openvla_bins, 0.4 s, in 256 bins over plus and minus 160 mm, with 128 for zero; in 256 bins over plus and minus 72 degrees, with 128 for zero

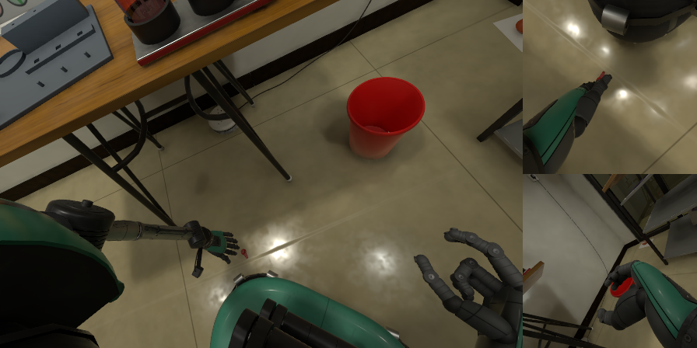R 250 108 321, -51 -66 56, 81 -59 4, 42, tips 14 19 124, 24 75 125, 6 75 125, -10 40 66, -21 39 60. L -193 293 868, -46 45 76, -88 -14 -45, 29, tips 58 -103 74, 26 -140 101, 4 -153 102, -18 -145 97, -40 -123 85. Base. Head 27 39. Camera 961, -23 -38 -89

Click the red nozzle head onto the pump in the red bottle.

128 128 128 128 128 128 111 128 128 128 128 128 128 128 128 128 128 128 128 128 128 128 123 138 127 124 124 121 76 127 127 128 128 128 128 128 128 128 128 128 128 128 128 128 128 128 128 128 128
